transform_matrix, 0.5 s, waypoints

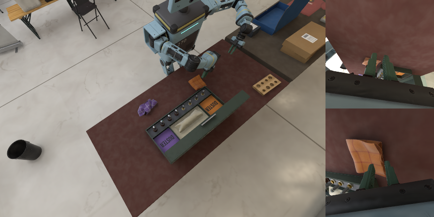R 329 26 855, 0 -43 -90, 0 90 -43, 25. L 346 316 970, 0 -50 -87, 100 0 0, 16. Base. Camera 887 -754 2036, -40 21 -89, 60 79 -9
right matrix: -1.000 0.003 -0.002 0.329 0.004 0.903 -0.429 0.026 0.000 -0.429 -0.903 0.855; gripper: 0.025
left matrix: 0.001 1.000 0.001 0.346 0.866 0.000 -0.500 0.316 -0.500 0.001 -0.866 0.970; gripper: 0.016
base: 0.000 0.000 0.000

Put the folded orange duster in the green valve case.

right matrix: -1.000 0.002 0.001 0.325 0.001 0.973 -0.230 0.010 -0.001 -0.230 -0.973 0.892; gripper: 0.041
left matrix: 0.001 1.000 0.001 0.345 0.866 0.000 -0.499 0.316 -0.499 0.001 -0.866 0.970
